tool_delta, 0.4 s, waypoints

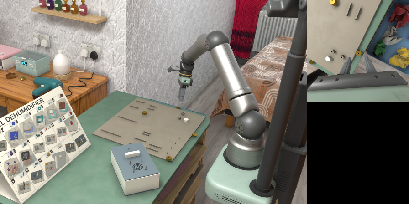R 191 853 1647, -12 97 -22, -6 21 98, 39. Base. Camera 921, 2 47 88, 100 -5 0

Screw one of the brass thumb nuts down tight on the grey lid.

R504502548502501501500 B500500500
